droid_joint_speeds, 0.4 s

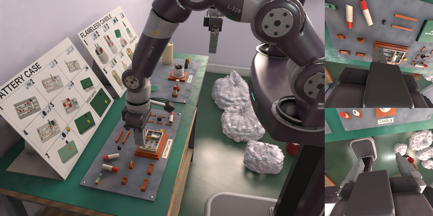R joints 29 -3 24 129 0 30 -29, 276 -308 999, 0 0 -100, 0 -100 0, 94. L joints -4 43 16 96 -1 25 1, 470 158 860, 0 1 -100, -7 -100 -1, 0. Torso joints 723. Camera 295 755 1418, 14 -81 -58, -98 -18 0

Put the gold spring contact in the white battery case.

[0.00, 0.00, 0.00, 0.00, 0.00, 0.00, 0.00, 0.00, 0.00, 0.02, 0.00, -0.02, 0.00, -0.01, 0.00, 1.00, 0.000]
